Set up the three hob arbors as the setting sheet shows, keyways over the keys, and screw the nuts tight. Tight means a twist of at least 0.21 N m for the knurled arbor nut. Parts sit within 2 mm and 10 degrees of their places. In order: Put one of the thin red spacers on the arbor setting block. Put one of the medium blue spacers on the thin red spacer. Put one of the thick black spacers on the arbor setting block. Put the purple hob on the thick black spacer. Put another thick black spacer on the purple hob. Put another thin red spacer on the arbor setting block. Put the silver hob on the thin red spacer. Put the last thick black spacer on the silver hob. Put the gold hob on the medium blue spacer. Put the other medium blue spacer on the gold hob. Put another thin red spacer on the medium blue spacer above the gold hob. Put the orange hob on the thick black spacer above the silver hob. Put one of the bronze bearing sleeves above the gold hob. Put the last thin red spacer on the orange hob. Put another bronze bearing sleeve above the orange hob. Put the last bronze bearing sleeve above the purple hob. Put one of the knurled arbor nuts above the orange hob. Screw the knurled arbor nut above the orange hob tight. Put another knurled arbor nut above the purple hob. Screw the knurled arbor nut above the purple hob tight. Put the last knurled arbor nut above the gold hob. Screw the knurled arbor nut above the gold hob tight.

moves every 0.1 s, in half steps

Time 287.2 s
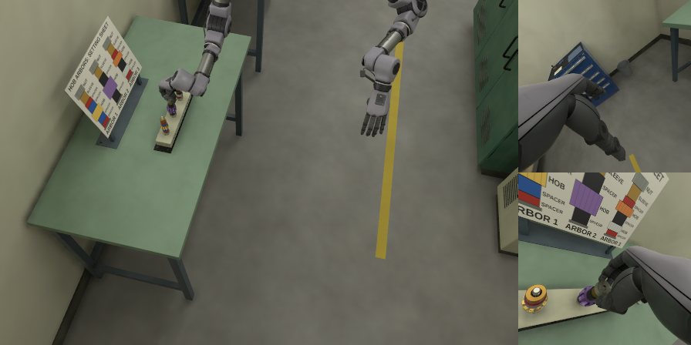C560 R414878561500600500430500571025t510526624i522567626m505565625r488543556l472540551e468823617 L614842510500600500524500597096t515512623i526395624m505394625r484394622l460398603e657788607

R502474501i500501500m500501500
R501454503t500497500i500504500m500504500
R501442509500498500500t503493500i501508499m500509500r500498504l500498504
R509454532500490500500t504491500i501509499m500511500r500497506l500499504
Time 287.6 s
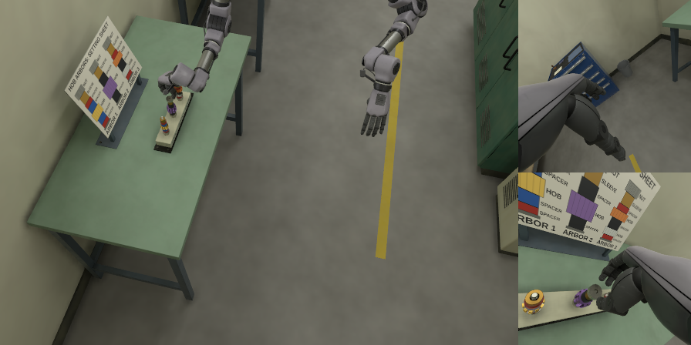C560 R415869562500600500429500571031t510524624i523571626m505569625r488543557l472540551e468824618 L614842510500600500524500597096t515512623i526395624m505394625r484394622l460398603e657788607

R518478561502482501500t504494501i501506500m500507501r500497507l500499504
R531496592502474501500i500502500r500499506l500499505
R535502608500470500500t502499500
R536510617500468500500t501500500l500499504
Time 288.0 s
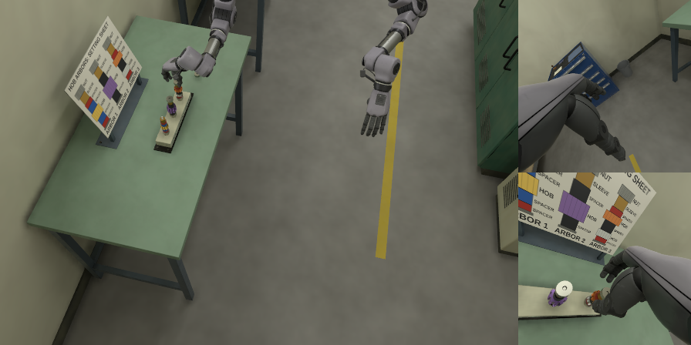C560 R420866579500600500418500558043t514517624i523576625m505576626r489540565l473538558e474827638 L614842510500600500524500597096t515512623i526395624m505394625r484394622l460398603e657788607

R536522617500468500500t501500500r500500501
R538552617500466500500r500500501
R538582617500466500500
R536602617500466500500
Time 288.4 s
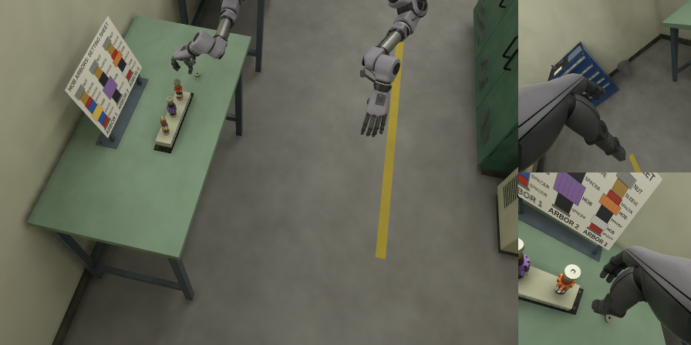C560 R428876603500600500407500536043t515517624i523576625m505576626r489540566l473538560e484821669 L614842510500600500524500597096t515512623i526395624m505394625r484394622l460398603e657788607

R535608614500468500500
R535608612500468500500
R533598601500472500500
R523572573498480499500
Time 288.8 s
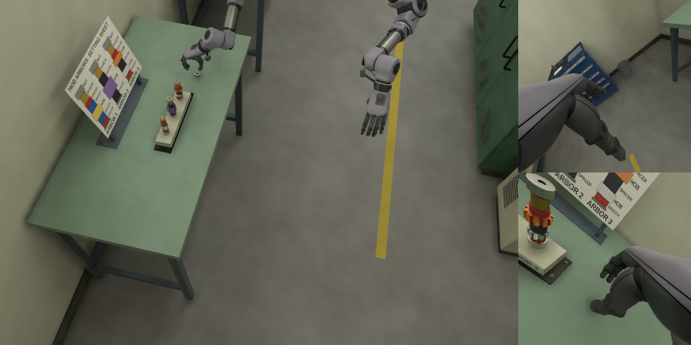C560 R435897626499600501401499515043t515517624i523576625m505576626r489540566l473538560e488810687 L614842510500600500524500597096t515512623i526395624m505394625r484394622l460398603e657788607

R514542542498488499500
R504516514
hold
hold
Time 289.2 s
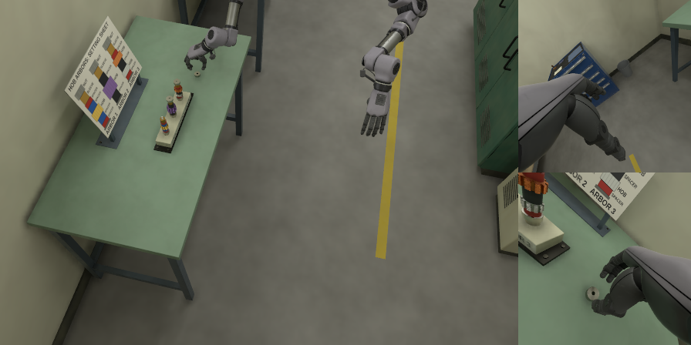C560 R437903631500600500400500509043t515517624i523576625m505576626r489540566l473538560e488808690 L614842510500600500524500597096t515512623i526395624m505394625r484394622l460398603e657788607

R500500500
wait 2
R500508500
R497520501500498500500t500502500i500499500m500498500
R496538501500494500500t500505500i500495500m500494500
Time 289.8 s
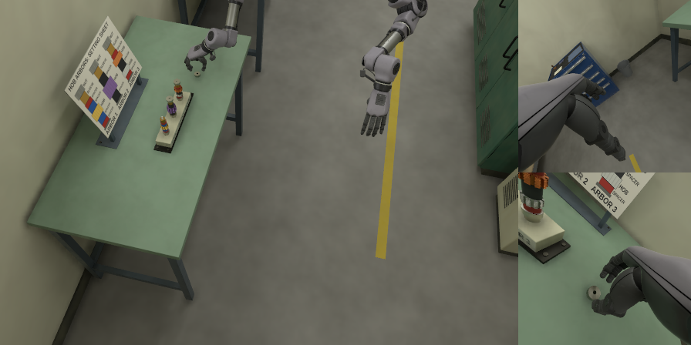C560 R436906631500600500400500508042t515518624i523576625m505575626r489540566l473538560e488809689 L614842510500600500524500597096t515512623i526395624m505394625r484394622l460398603e657788607

R496552501500492500500t500505500
R498544499t500505500i500495500m500494500
R500530500500498500500t500504500i500495500m500494500
R498514499t500504500i500496500m500494500
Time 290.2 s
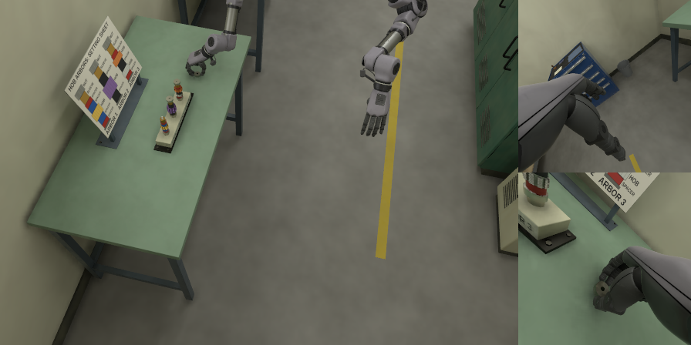C560 R436914631499600500400499505029t515524624i522569625m505567626r489540566l473538560e486812686 L614842510500600500524500597096t515512623i526395624m505394625r484394622l460398603e657788607

Rt500504500i500495500m500494500
Rt500505500i500495500m500494500
Rt501500500i500495500m500499499
Ri500495500m500500499
R502502501t501507498i500499499m500496498
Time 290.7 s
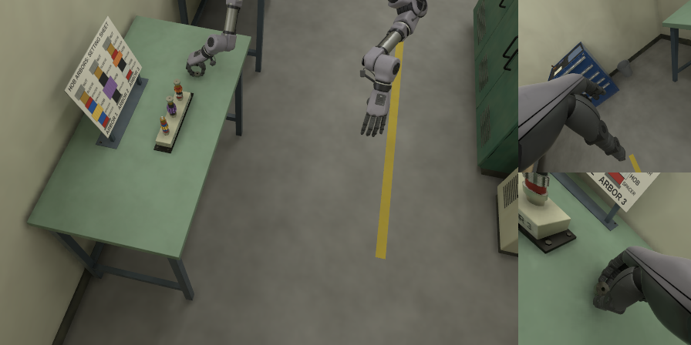C560 R436914631500600500400500505026t515524625i522564626m505564626r489540566l473538560e485812685 L614842510500600500524500597096t515512623i526395624m505394625r484394622l460398603e657788607

Rt501514497i500496499m500493498r500500498l500500498
Rt501520495i500494498m500490497r500500497
R500500500t501520495i499492498l500500497
R500492500m500490496r500500497
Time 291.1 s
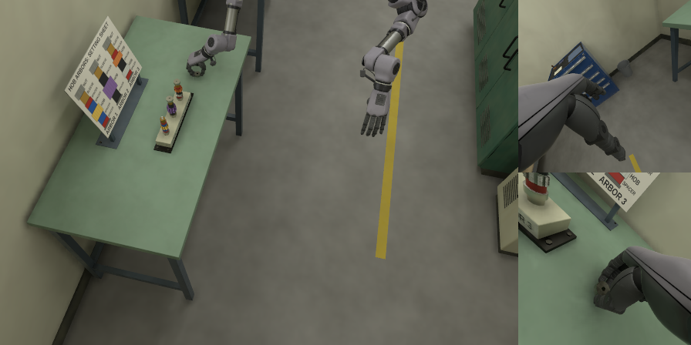C560 R436914631500600500400500505023t515526624i522564625m505564626r489540563l473538557e485812685 L614842510500600500524500597096t515512623i526395624m505394625r484394622l460398603e657788607

R500478500r500500497l500500498
R498448493500494500500l500500498
R495420484500484500500m500489496r500500497l500500498
R486400458500460500500
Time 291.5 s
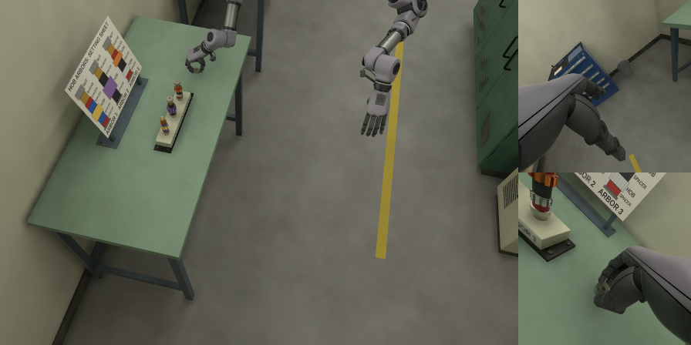C560 R436904630500600500400500500022t515526624i522564625m505564626r489540560l473538555e486808690 L614842510500600500524500597096t515512623i526395624m505394625r484394622l460398603e657788607

R480394431500436500500r500501497l500501498
R474392412500420500500
R470392404500412500500
R469396402500408500500r500501498l500501498
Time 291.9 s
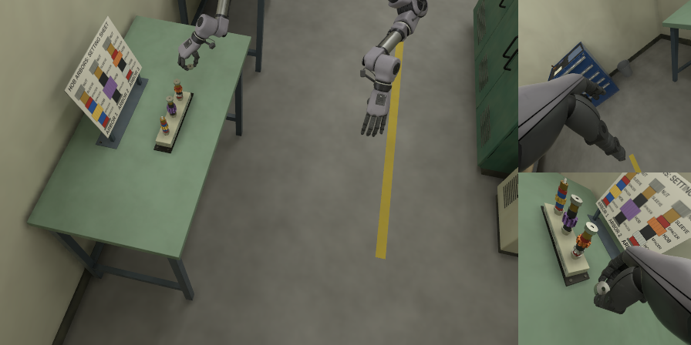C560 R431882613500600500414500449022t515526624i522564625m505564626r488541557l473538553e475803698 L614842510500600500524500597096t515512623i526395624m505394625r484394622l460398603e657788607

R471406400500408500500
R474432399500408500500
R472460398500408500500
R471484400500410500500
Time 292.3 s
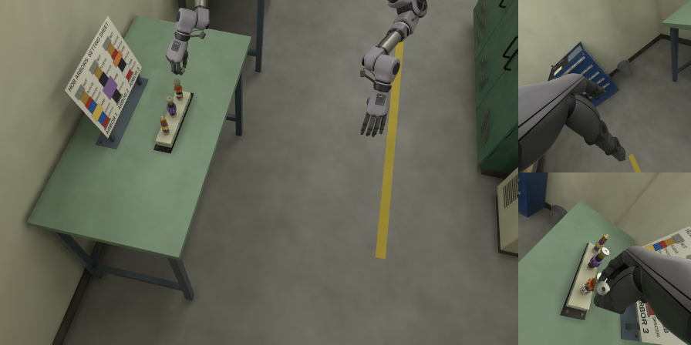C560 R425867592500600500463500407022t515526624i522564625m505564626r488542556l472539551e444798693 L614842510500600500524500597096t515512623i526395624m505394625r484394622l460398603e657788607

R469496400500408500500
R467500399500408500500
R465500399500408500500
R467500401501410498500
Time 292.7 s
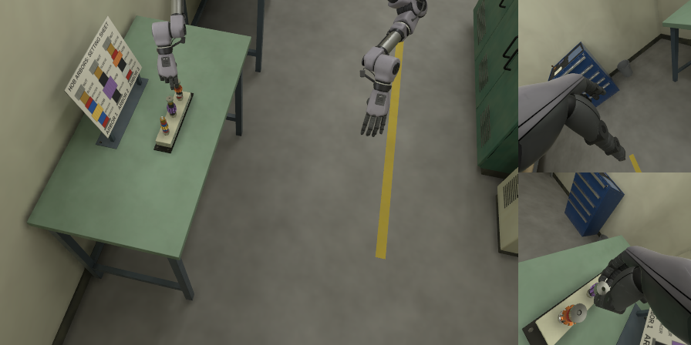C560 R419867572499600501528501404022t515526624i522564625m505564626r488542556l472539551e424800672 L614842510500600500524500597096t515512623i526395624m505394625r484394622l460398603e657788607

R468500397501408498500
R470498396501408498500
R472498398501410498500
R475498408501416498500
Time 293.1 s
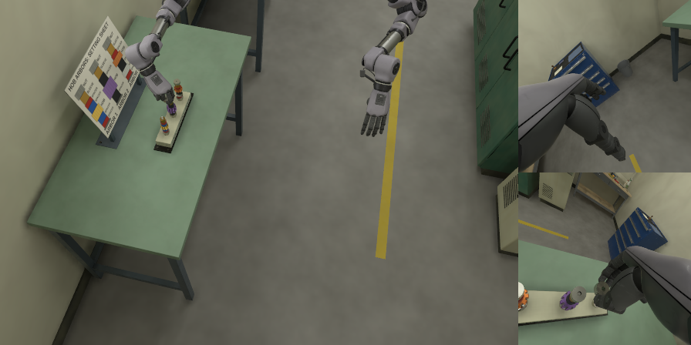C560 R412867551499600499581500441022t515526624i522564625m505564626r488542556l472539551e426810635 L614842510500600500524500597096t515512623i526395624m505394625r484394622l460398603e657788607

R479500415502424501500
R489500438502444501500
R495500463504466501500
R498502487504484501500
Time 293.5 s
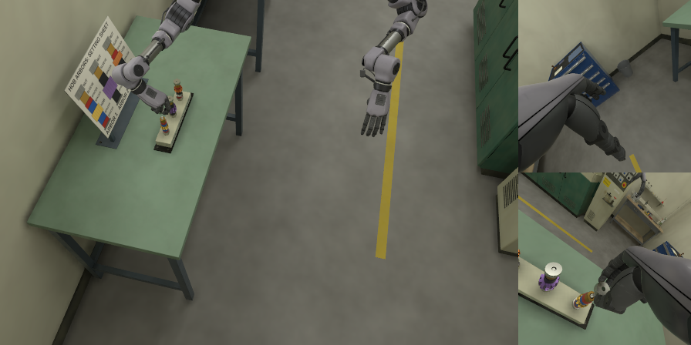C560 R409867538500600499598499479022t515526624i522564625m505564626r488542556l472539551e430804603 L614842510500600500524500597096t515512623i526395624m505394625r484394622l460398603e657788607

hold
hold
hold
hold
Rm500488495r500501500l500501499
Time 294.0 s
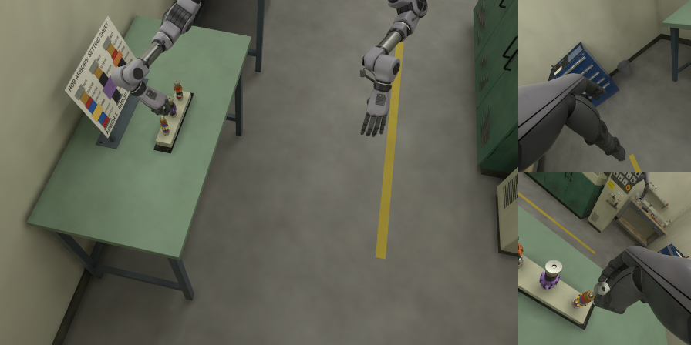C560 R409867537500600500598500482022t515526624i522564625m505563626r488543556l472540551e431803601 L614842510500600500524500597096t515512623i526395624m505394625r484394622l460398603e657788607

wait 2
R500508500
R503516499
R503520499
R503520499
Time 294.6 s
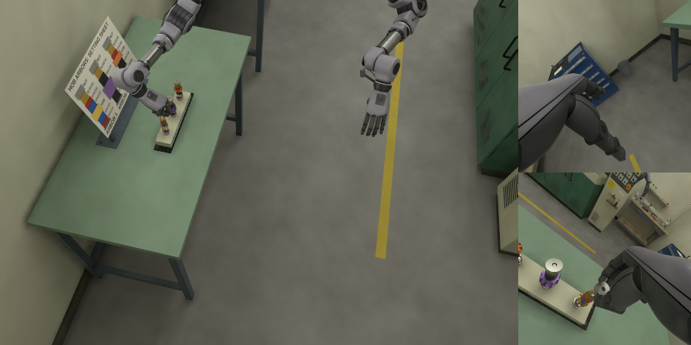C560 R409870537500600500598500482022t515526624i522564625m505563626r488543556l472540550e432803599 L614842510500600500524500597096t515512623i526395624m505394625r484394622l460398603e657788607

R500520500
R500520500
R500514500
R500508500
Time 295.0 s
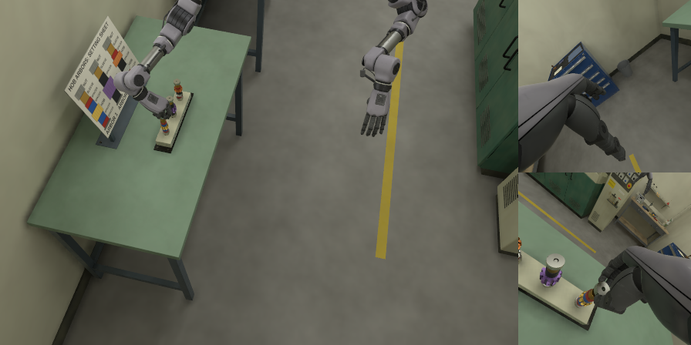C560 R409874537500600500598500481022t515526624i522564625m505563626r488543556l472540550e432802597 L614842510500600500524500597096t515512623i526395624m505394625r484394622l460398603e657788607

R500506500
R500508500
R500506500
hold
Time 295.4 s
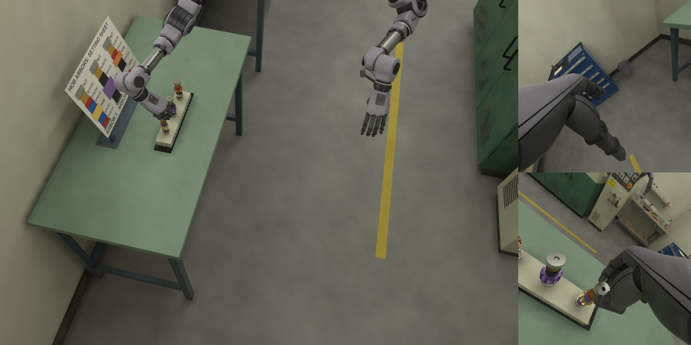C560 R409875537500600500598500482022t515526624i522564625m505563626r488543556l472540550e433802596 L614842510500600500524500597096t515512623i526395624m505394625r484394622l460398603e657788607

hold
R500502500
R500504500500504500500
R500504500500524500500
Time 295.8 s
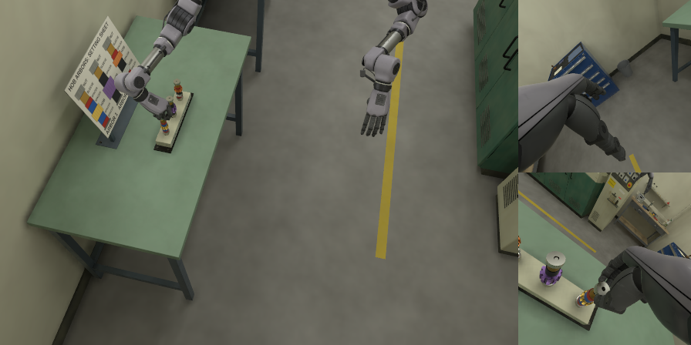C560 R409875537500600500598500481022t515526625i522564625m505563626r488543556l472540550e433802596 L614842510500600500524500597096t515512623i526395624m505394625r484394622l460398603e657788607

R498504499500548500500
R498504499499578502500
R498504499499600502500
R500504500498608499500t502517496m500488495
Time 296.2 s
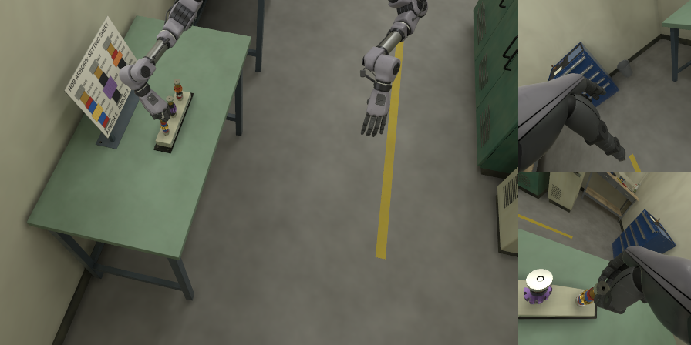C560 R409876537499600501576501435022t514526624i522564625m505563626r488543556l472540550e432811615 L614842510500600500524500597096t515512623i526395624m505394625r484394622l460398603e657788607

R500502500498608499500
R500502500498610499500
R500504500497612501500
R500504500497610501500
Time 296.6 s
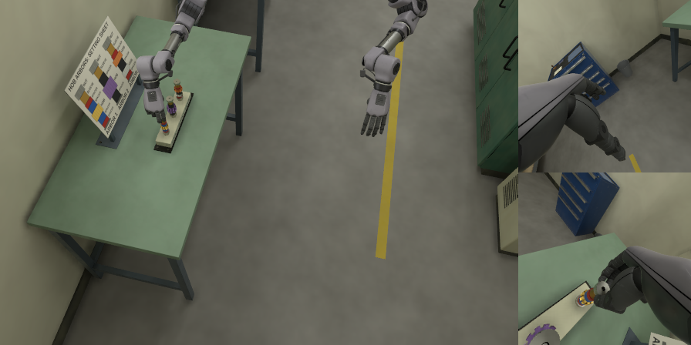C560 R409876536500600501508501400022t515526625i522563625m505563625r488543556l472540550e441818632 L614842510500600500524500597096t515512623i526395624m505394625r484394622l460398603e657788607

R500502500499612502500
R499502502499610502500
R500504500499612502500
R500504500501610503500
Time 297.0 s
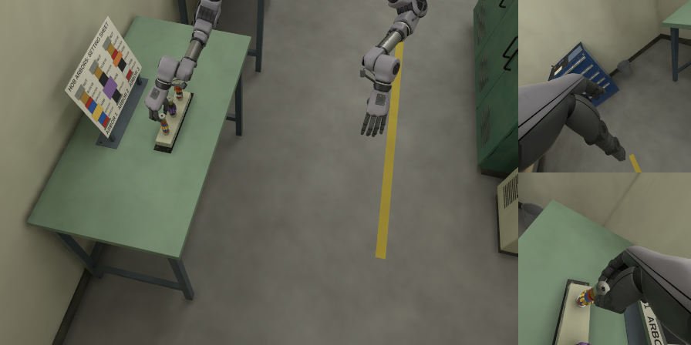C560 R409876536501600500434500424022t515526625i522563625m505563625r488543556l472540550e457824629 L614842510500600500524500597096t515512623i526395624m505394625r484394622l460398603e657788607

R500502500501612503500
R499502502501614503500
R499502502501612503500
R500502500502612501500
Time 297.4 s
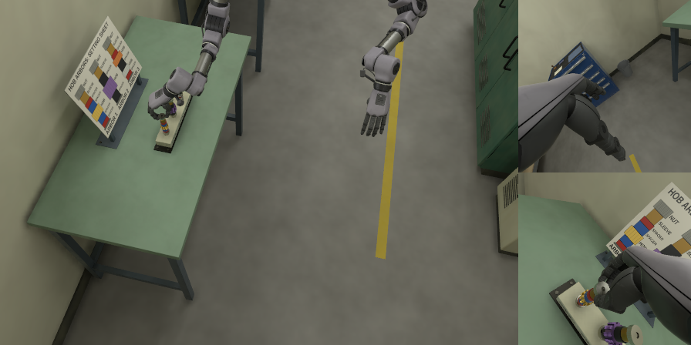C560 R408876537501600499400500493022t514525625i522563625m505562625r488543556l472540550e466822614 L614842510500600500524500597096t515512623i526395624m505394625r484394622l460398603e657788607

R500502500502612501500
R502502501502612501500
R502502501502608501500
R502502501502592501500
